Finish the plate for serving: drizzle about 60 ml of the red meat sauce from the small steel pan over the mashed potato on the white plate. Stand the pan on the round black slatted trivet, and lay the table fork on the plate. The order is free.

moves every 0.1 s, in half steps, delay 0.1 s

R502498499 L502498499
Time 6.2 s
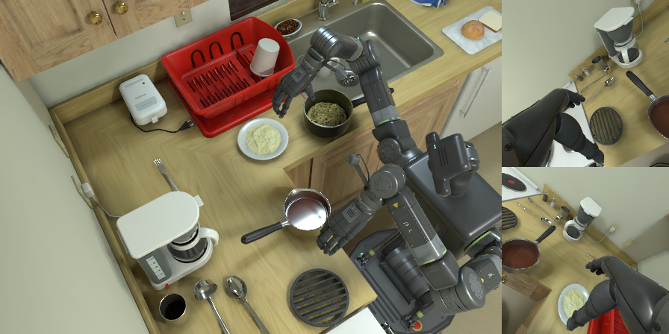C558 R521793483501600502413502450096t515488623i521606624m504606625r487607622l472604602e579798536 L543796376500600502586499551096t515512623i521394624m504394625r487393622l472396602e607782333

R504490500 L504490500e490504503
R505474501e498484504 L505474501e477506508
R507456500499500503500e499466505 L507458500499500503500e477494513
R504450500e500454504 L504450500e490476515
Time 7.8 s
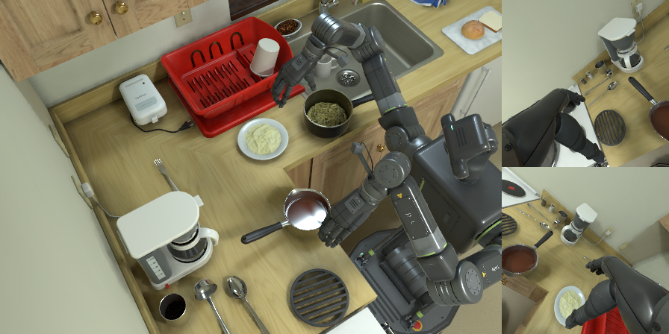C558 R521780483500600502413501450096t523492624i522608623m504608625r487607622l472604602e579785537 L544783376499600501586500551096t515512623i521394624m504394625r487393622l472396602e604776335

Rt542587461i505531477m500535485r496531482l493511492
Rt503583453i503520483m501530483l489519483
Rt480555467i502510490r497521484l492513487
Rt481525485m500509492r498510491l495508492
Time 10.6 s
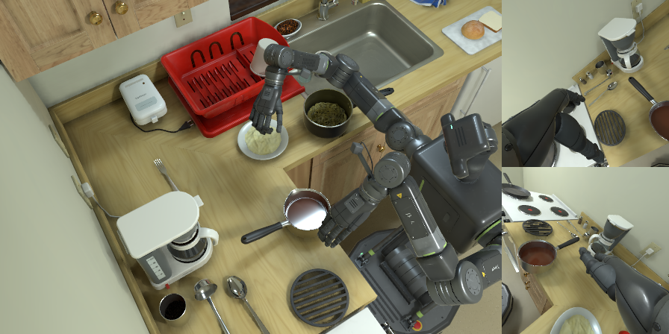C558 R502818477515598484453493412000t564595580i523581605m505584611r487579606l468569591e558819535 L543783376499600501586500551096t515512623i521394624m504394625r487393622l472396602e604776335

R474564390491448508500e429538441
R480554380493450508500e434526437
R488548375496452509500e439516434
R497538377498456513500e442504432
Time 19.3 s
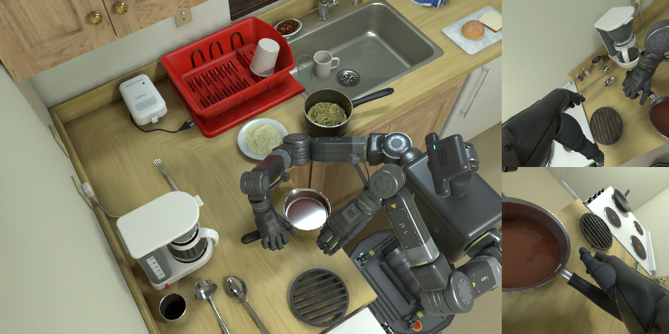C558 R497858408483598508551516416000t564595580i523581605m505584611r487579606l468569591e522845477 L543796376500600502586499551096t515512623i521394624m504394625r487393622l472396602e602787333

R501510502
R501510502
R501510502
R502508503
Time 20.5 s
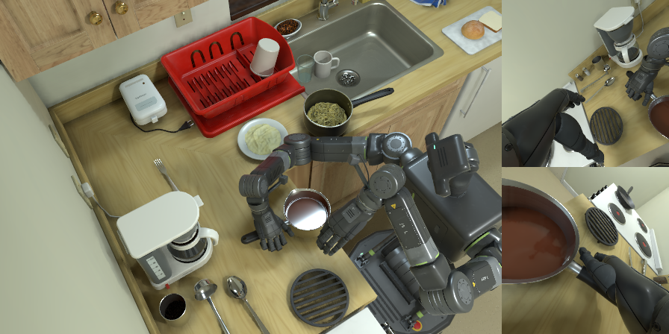C558 R496864409484598509552516416000t564595580i523581605m505584611r487579606l468569591e523848479 L543796376500600502586499551096t515512623i521394624m504394625r487393622l472396602e602787333

hold
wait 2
Re499490505
Re498472517
Re498458524
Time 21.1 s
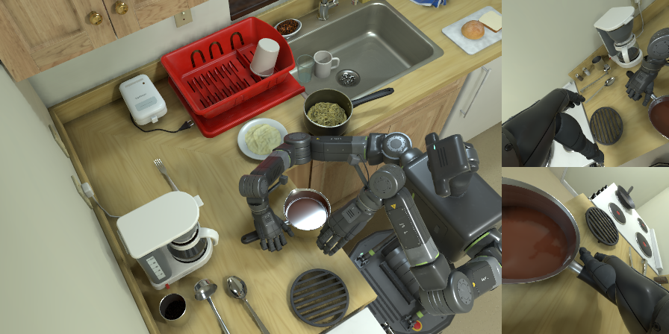C558 R496865409484598509552516416000t564595580i523581605m505584611r487579606l468569591e522846481 L543796376500600502586499551096t515512623i521394624m504394625r487393622l472396602e602787333

Re500454523
Re500454521
Re502452520
Re503454517
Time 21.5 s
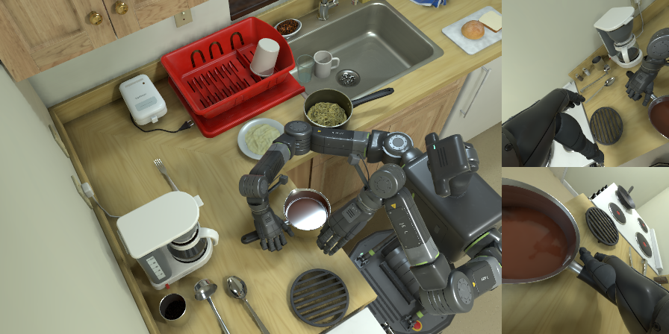C558 R496864409484598509552516416000t564595580i523581605m505584611r487579606l468569591e522836486 L543796376500600502586499551096t515512623i521394624m504394625r487393622l472396602e602787333

Re504454516
Re505454513
Re506456510
Re507458508
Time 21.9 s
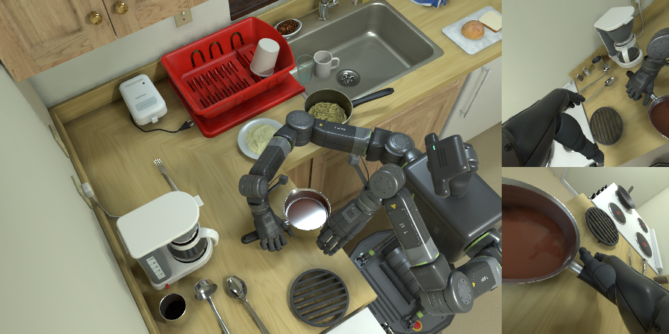C558 R496864409484598509551516416000t564595580i523581605m505584611r487579606l468569591e523827488 L543796376500600502586499551096t515512623i521394624m504394625r487393622l472396602e602787333

Re507456505
Re506454499
Re507452496
Re508454498
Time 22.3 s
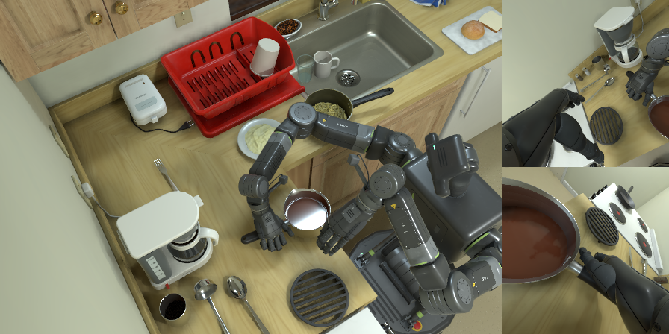C558 R496864409484598509552516416000t564595580i523581605m505584611r487579606l468569591e525817489 L543796376500600501586499551096t515512623i521394624m504394625r487393622l472396602e602787333

hold
hold
hold
hold
R502498499
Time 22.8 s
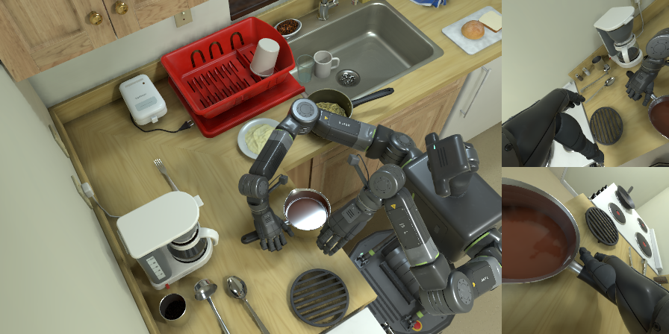C558 R496865409484598509551516416000t564595580i523581605m505584611r487579606l468569591e526814488 L543796376500600502586499551096t515512623i521394624m504394625r487393622l472396602e602787333

hold
R503498501
hold
R503500501e499496503
R503500501e501496502
Re501498502
R503498501
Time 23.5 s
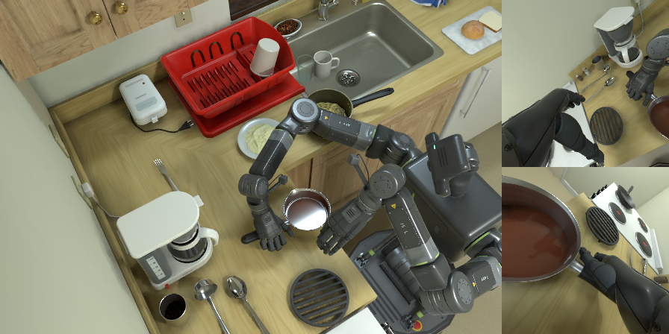C558 R496865410484598509551516416000t564595580i523581605m505584611r487579606l468569591e526813489 L543796376500600502586499551096t515512623i521394624m504394625r487393622l472396602e602787333

hold
R503500501
hold
R503500501498500501500
hold
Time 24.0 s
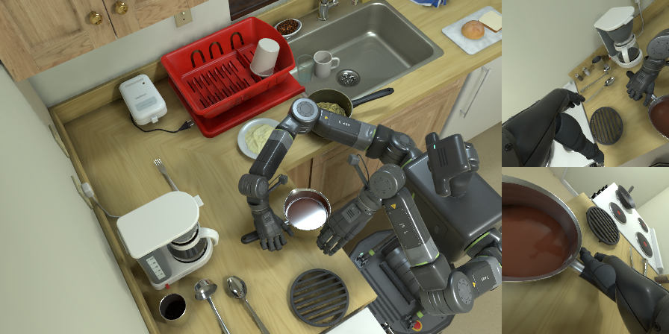C558 R496865410484598509551516416000t564595580i523581605m505584611r487579606l468569591e526814489 L543796376500600502586499551096t515512623i521394624m504394625r487393622l472396602e602787333

hold
R500500500t500501500
hold
R502498499
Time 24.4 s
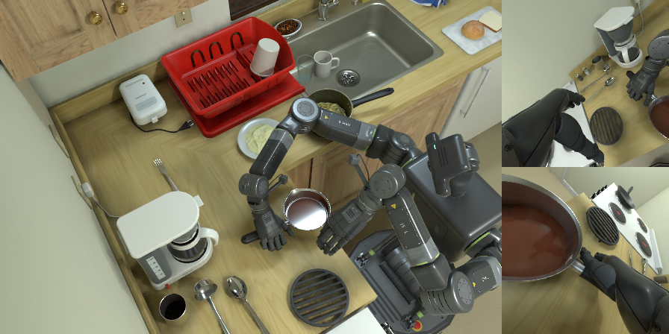C558 R495866410484598508551516416000t565596579i523581605m505584611r487579606l468569591e526814489 L543796376500600502586499551096t515512623i521394624m504394625r487393622l472396602e602787333

hold
Rt500499501
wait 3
Rt501499500i499496499m500496498r500496498l501497499
Ri499494496m500493495r500493495l501495496
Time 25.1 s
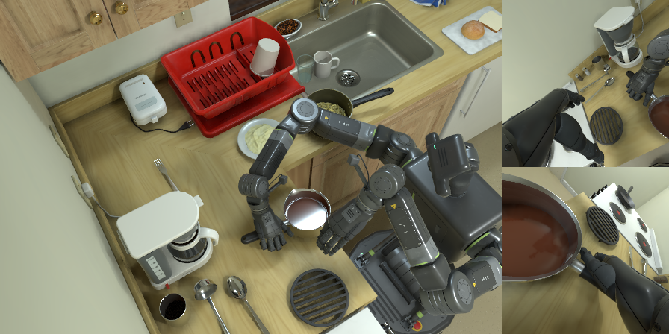C558 R495865410484598508551516416000t564596580i523581605m505584611r487579606l468569591e526814489 L543796376500600502586499551096t515512623i521394624m504394625r487393622l472396602e602787333

Rt501500500i500494496
Ri500495496m500495497r501495497l500496497
Ri500496498m500495498r501496498l500497498
Rt499500500i500496498m500495497r501496498l500497498
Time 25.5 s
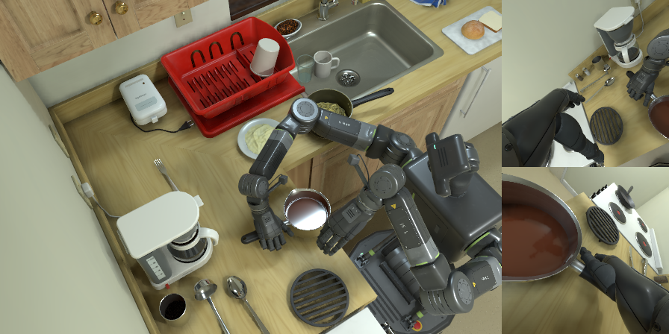C558 R495865410484598509551516416000t565596580i523574600m505577606r487571601l469563587e526814489 L543796376500600502586499551096t515512623i521394624m504394625r487393622l472396602e602787333

Ri500496498m500495497r500496498l501497498
R503500501i500496497m500496497r500496497l501497498
Ri500496497m500496497r500496497
Ri500496497m500496497r500496497l500498498
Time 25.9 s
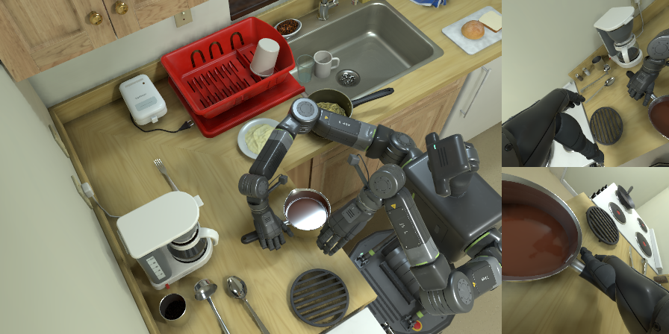C558 R495866410484598508551516416000t563597579i523569597m505570602r487566598l470559584e526814489 L543796376500600502586499551096t515512623i521394624m504394625r487393622l472396602e602787333

Ri500496497m500496497r500496497l500498498
Ri500497497m500496497r500497497l500498498
Ri500497497m500496497r500497497l500498498
R500500500i500497497m500497497r500497497l500498498
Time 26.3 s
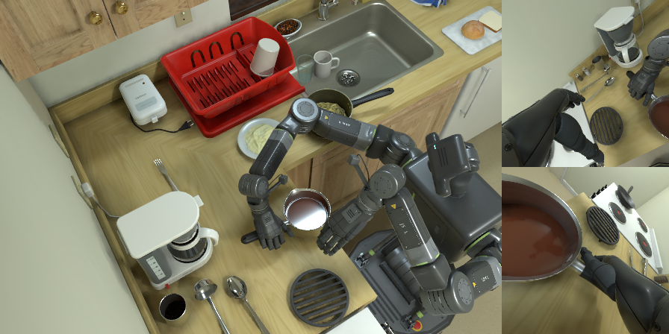C558 R496866410484598509551516416000t563597579i523564593m505566599r488562594l470557582e526814489 L543796376500600502586499551096t515512623i521394624m504394625r487393622l472396602e602787333

Rm500498498
Ri500499500m500499500r500498499l500498499
Ri500499500m500499500l500497498
Rt501499501
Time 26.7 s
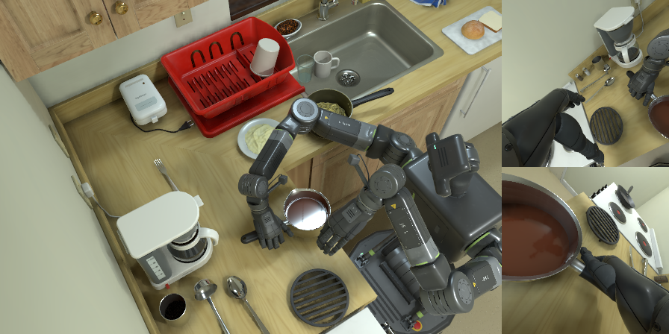C558 R495866410484598509551516416000t563597579i523562591m505563596r488559592l470555580e526814489 L543796376500600502586499551096t515512623i521394624m504394625r487393622l472396602e602787333

Rt502499501
hold
Rt501499501i500507507m500509507r500508507l500506507
R503498498i500509507m500510508r500509507l500507507
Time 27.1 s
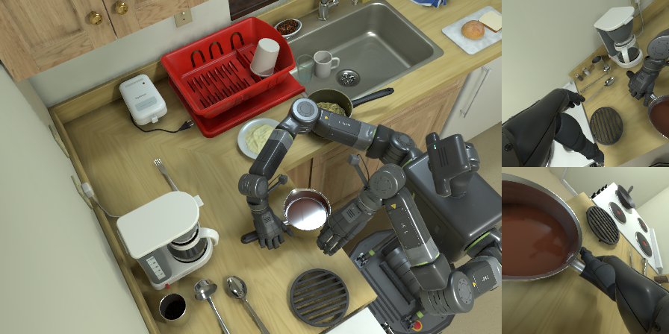C558 R495866410484598509551516416000t566596580i523561591m505563597r488558592l470553579e526814489 L543796376500600502586499551096t515512623i521394624m504394625r487393622l472396602e602787333

R503496498t501498501i500507506m500507506r500507506l500506505
R504496500i500509506m500510506r500509506l499508505
Rt501498500i500507505m500508505r500507505
R504496502t500499500
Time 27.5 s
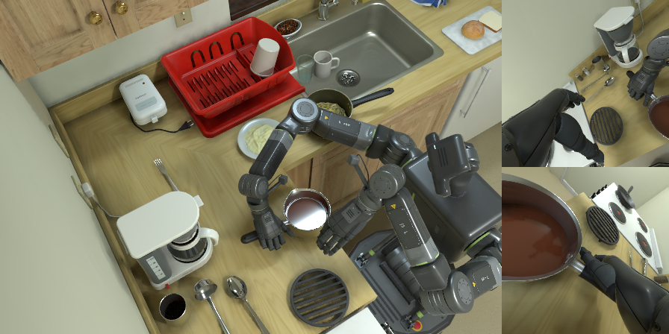C558 R496865410484598509551516416000t565595580i523572601m505575607r487570601l470562587e526814489 L543796376500600502586499551096t515512623i521394624m504394625r487393622l472396602e602787333

hold
R501494502i500501500
R500494500t499500500
R498494501
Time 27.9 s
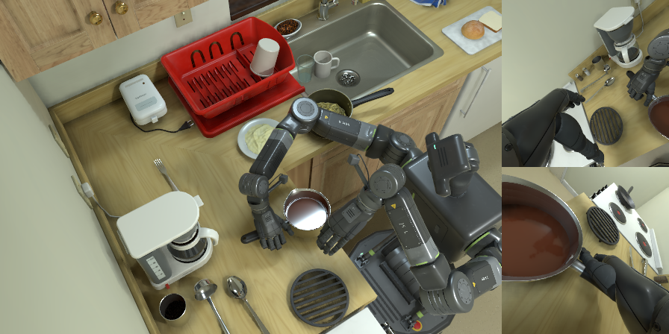C558 R496865410484598509551516416000t565595580i523576603m505579609r487573603l469565589e526814489 L543796376500600501586499551096t515512623i521394624m504394625r487393622l472396602e602787333

R501496502
R500494504t502499500
R500494504
R499492505
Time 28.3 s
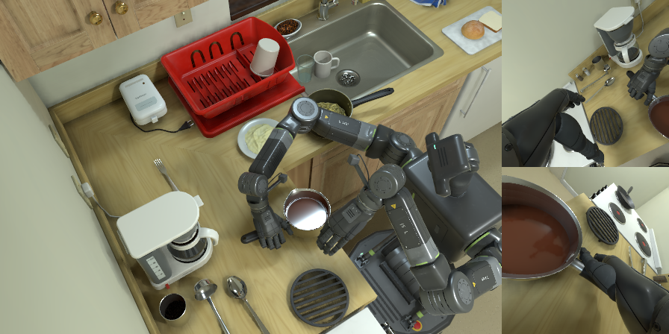C558 R495864411484598508551516416000t565594580i523576603m505579609r487573603l469565589e526814490 L543796376500600502586499551096t515512623i521394624m504394625r487393622l472396602e602787333

R499492503t499502500
R499492503t496503500
R499492503t498502500
R499492505
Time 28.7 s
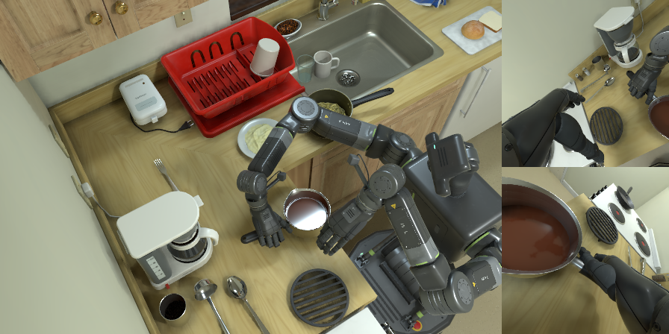C558 R494864412484598508551516416000t565595580i523576603m505579609r487573603l469565589e526814490 L543796376500600502586499551096t515512623i521394624m504394625r487393622l472396602e602787333

R499492505
R499494503
R499494503
R501494502
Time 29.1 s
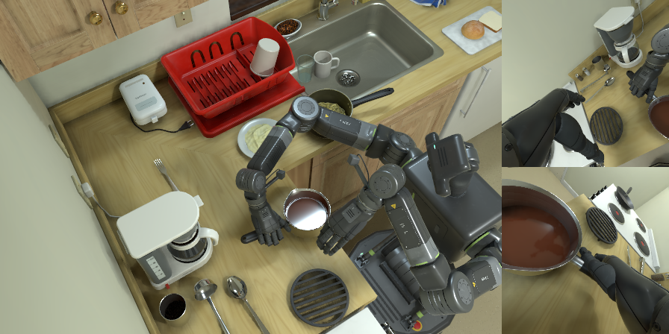C558 R493863413484598508551515416000t564596580i523576603m505579609r487573603l469565589e526814491 L543796376500600502586499551096t515512623i521394624m504394625r487393622l472396602e602787333

R501494502
hold
hold
hold
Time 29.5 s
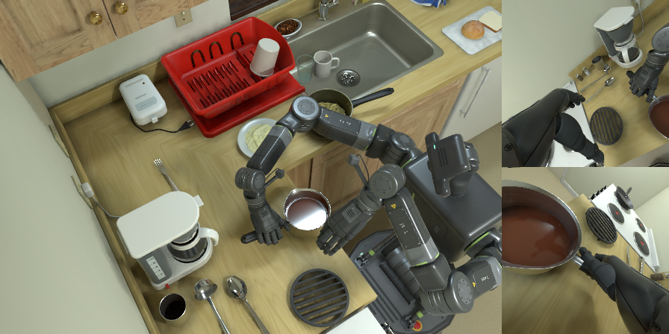C558 R493862413484598508551516416000t564596580i523576603m505579609r487573603l469565589e526814491 L543796376500600502586499551096t515512623i521394624m504394625r487393622l472396602e602787333

hold
R502498499
Ri500496497m500496497r500496497l500497498
R501500502i500498499m500498499r500498499l500498499
Ri500497498m500496498r500497498l500497498
R501500502i500497498m500496498r500497498l500497498
hold
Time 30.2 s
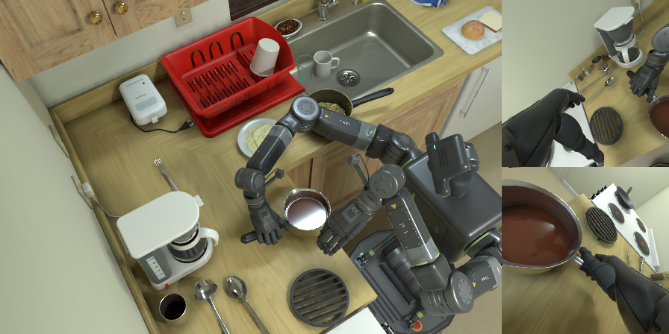C558 R493862414484598508552516416000t564596580i523573601m505576607r487570601l469563588e526814491 L543796376500600502586499551096t515512623i521394624m504394625r487393622l472396602e602787333

Ri500496498m500496497r500496498l501497498
Ri500496497m500496497r500496497
Ri500496497m500495497r500496497l501497498
Ri500495497m500495496r500496497l500497498
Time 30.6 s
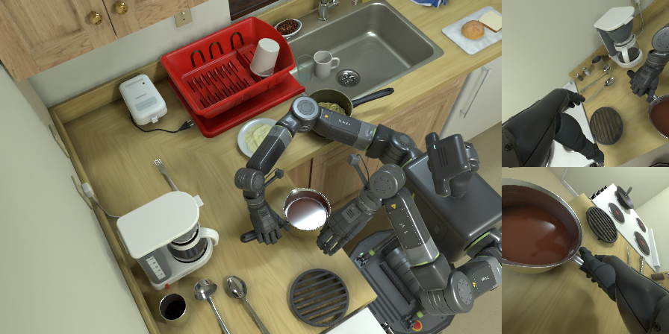C558 R493863414484598508552516416000t565596579i523567597m505569603r488565597l470560586e526814490 L543796376500600502586499551096t515512623i521394624m504394625r487393622l472396602e602787333

Ri500495496m500495496r500496496l500497498
Ri500496496m500495496r500496496l500497497
Ri499496496m500495496r500496496l500497497
Ri499496496m500496496r500496496
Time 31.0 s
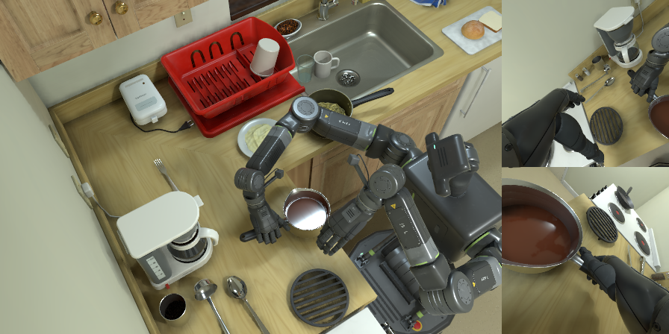C558 R493863414484598509552516416000t565596579i523563593m505564598r487560593l470557584e526814490 L543796376500600502586499551096t515512623i521394624m504394625r487393622l472396602e602787333

Ri500496496m500496496r500497496l501497497
Rm500497497r500498497
Ri500497497m500497497r500498497
Rm500497497
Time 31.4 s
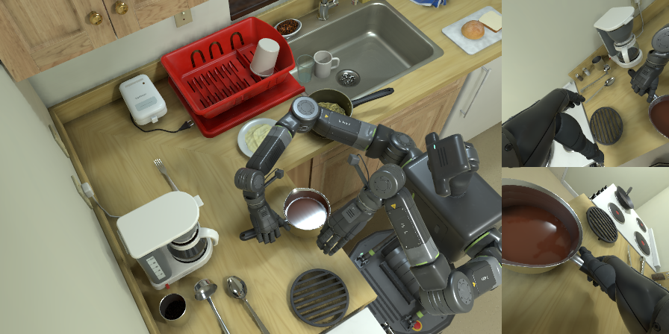C558 R493863414484598509552516416000t566596579i523560591m505559594r487557589l471555582e526814490 L543796376500600502586499551096t515512623i521394624m504394625r487393622l472396602e602787333

Ri500497497m500497497r500498497l500499499
Rm500498497
Rm500498497r500498497l500499499
Ri500497497m501498497l500499499
